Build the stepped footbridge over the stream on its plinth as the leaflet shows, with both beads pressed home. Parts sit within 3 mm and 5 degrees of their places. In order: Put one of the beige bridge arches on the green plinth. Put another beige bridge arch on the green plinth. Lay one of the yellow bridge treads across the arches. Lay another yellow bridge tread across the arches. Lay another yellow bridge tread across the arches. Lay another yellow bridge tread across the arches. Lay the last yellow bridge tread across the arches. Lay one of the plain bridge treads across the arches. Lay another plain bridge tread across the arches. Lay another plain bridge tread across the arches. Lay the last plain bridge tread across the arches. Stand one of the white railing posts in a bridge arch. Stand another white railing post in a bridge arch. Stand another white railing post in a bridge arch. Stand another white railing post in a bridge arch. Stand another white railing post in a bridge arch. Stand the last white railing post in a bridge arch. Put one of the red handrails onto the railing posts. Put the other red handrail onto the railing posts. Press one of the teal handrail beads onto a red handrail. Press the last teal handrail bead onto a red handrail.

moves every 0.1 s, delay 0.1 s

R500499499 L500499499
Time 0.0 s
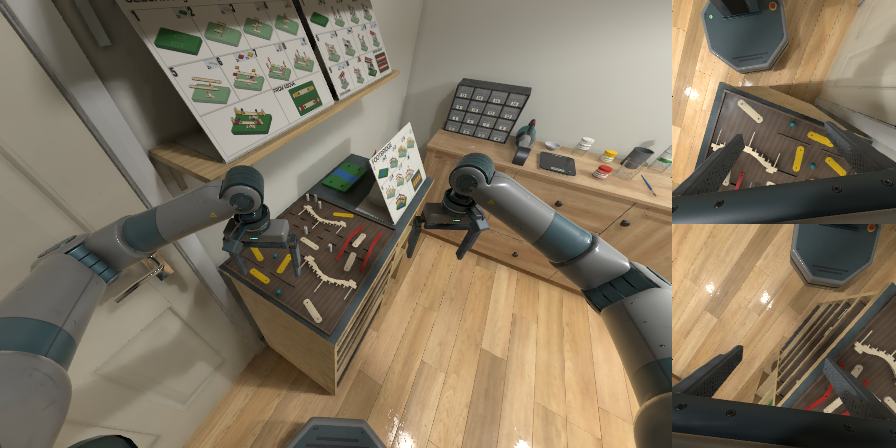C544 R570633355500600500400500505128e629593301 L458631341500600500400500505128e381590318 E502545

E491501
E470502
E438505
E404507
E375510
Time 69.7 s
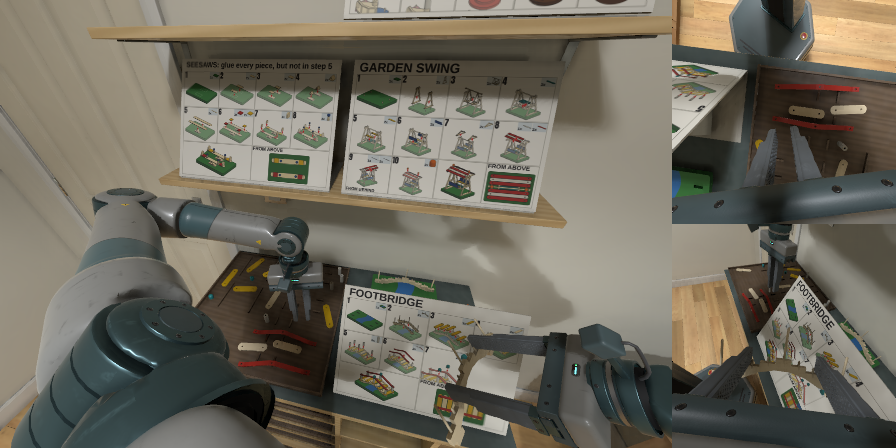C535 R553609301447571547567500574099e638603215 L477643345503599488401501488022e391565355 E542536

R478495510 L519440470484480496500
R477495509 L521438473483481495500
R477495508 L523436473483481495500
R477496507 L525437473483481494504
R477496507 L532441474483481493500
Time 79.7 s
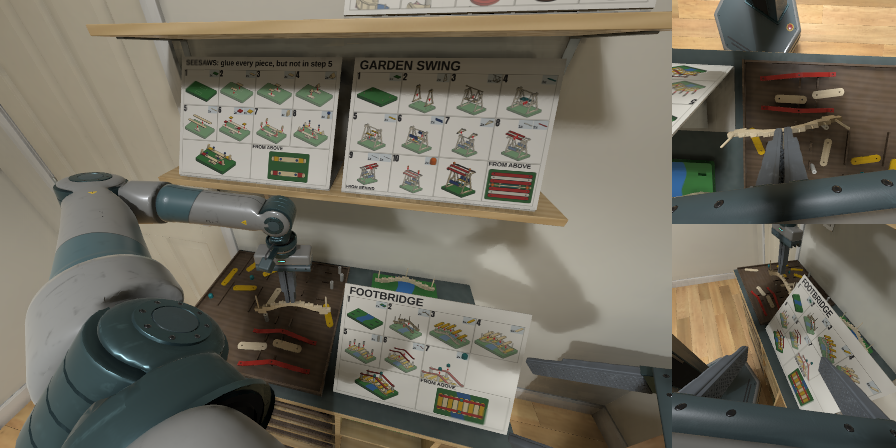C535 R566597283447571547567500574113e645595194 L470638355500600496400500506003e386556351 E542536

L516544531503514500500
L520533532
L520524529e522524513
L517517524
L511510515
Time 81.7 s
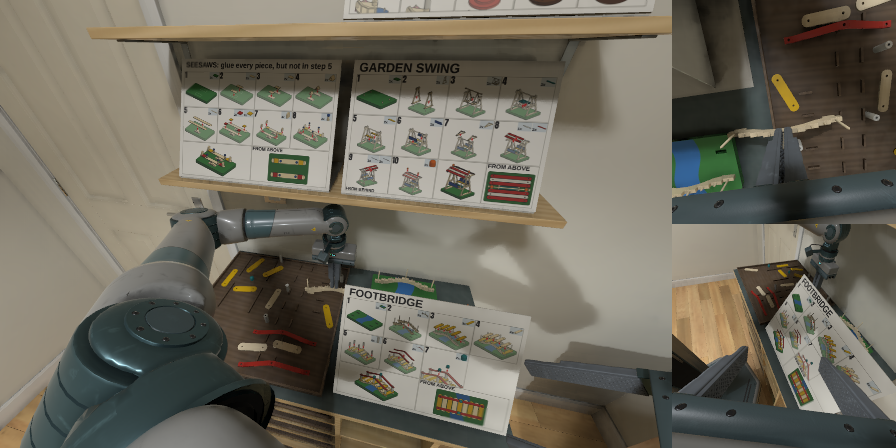C535 R566599283447571547567500574113e644596193 L504658386500600499402500522003e421587367 E542536

L564498504501501499500
L565499499
L564499497
L564499497501501499500
L562498496
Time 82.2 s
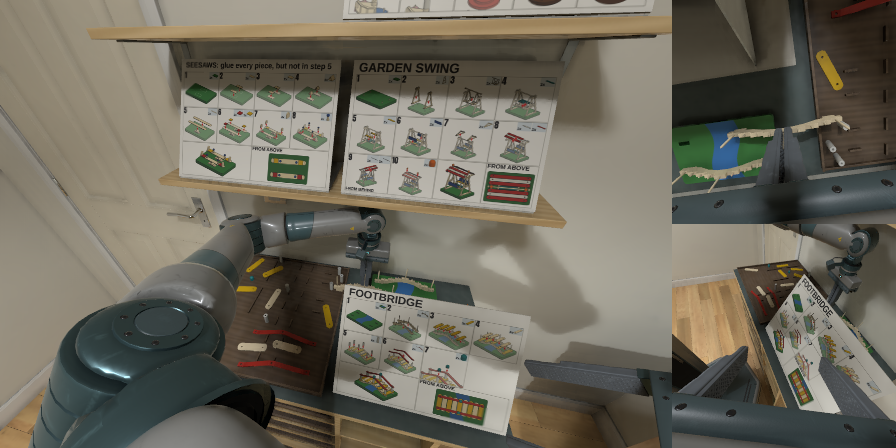C535 R566599283447571547567500574113e644596193 L530658386500600499403501523003e446593371 E542536

L561498496
L556498495
L549499494500500499500
L539500495
L531501495
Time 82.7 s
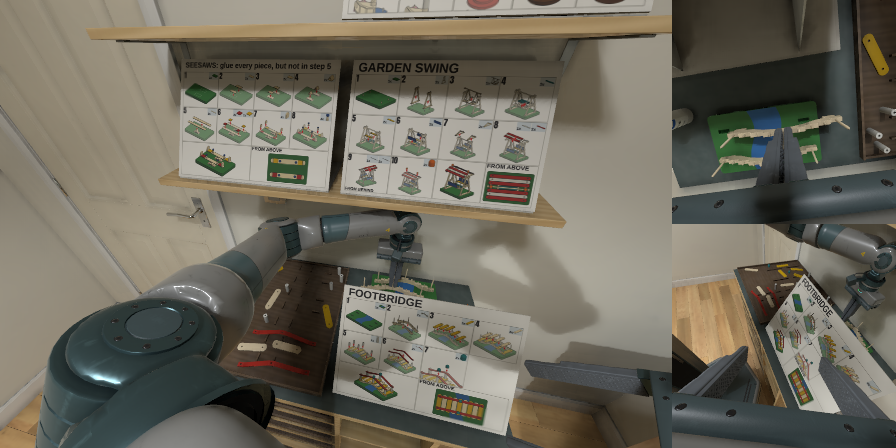C535 R566599282447571547567500574113e644596193 L550658385501600499403501523003e464595370 E542536

L523501496
L517501497
L511502498
L508503498
L504504498
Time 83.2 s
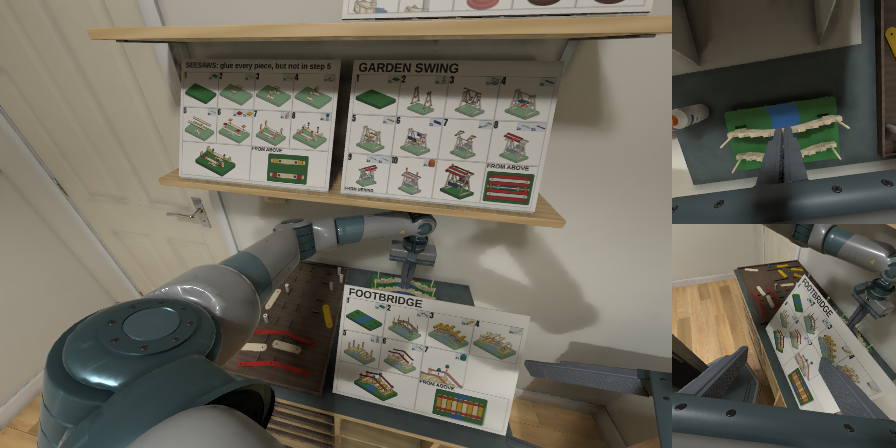C535 R566599282447571547567500574113e644596193 L559659384501600499403501523003e474595369 E542536

L502504498
L500503498
hold
L499500499
hold
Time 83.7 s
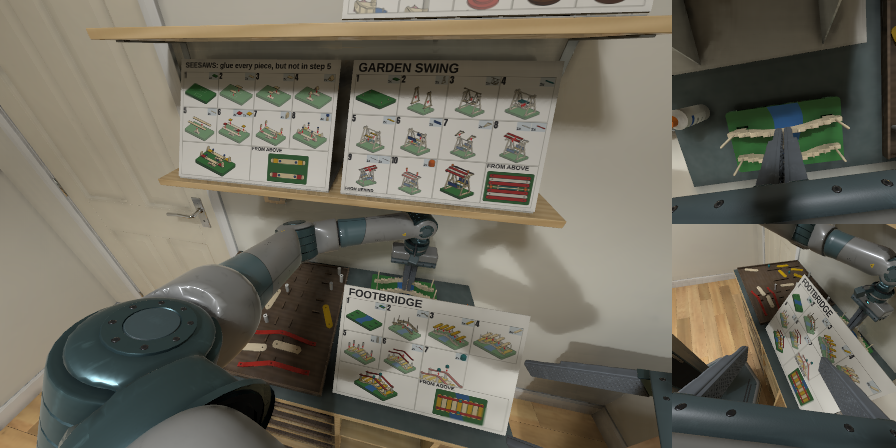C535 R566599282447571547567500574113e644596193 L560661383502600499403502523003e474596369 E542536

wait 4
L498499500
hold
hold
hold
L499499499500501500500
L499500498
L499501498
L500502498
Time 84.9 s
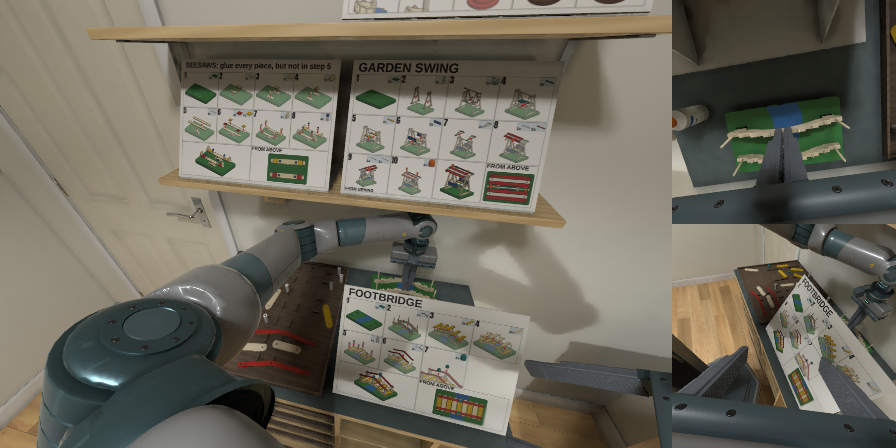C535 R566599282447571547567500574113e644596193 L559661383501600499403502524003e474596369 E542536

hold
L500501499
hold
L499500499
L499500499
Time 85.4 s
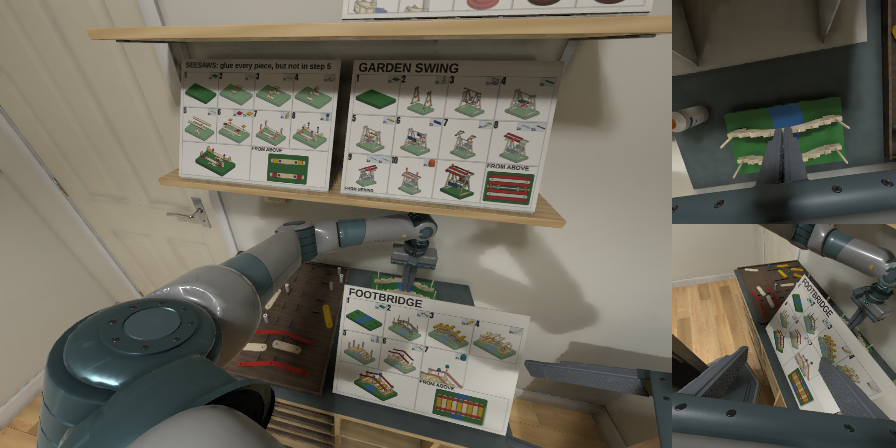C535 R566599282447571547567500574113e644596193 L559662383501600499403502524003e474596369 E542536

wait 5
L500498499
hold
hold
hold
hold
L500499500
hold
L500499499
L499499498
hold
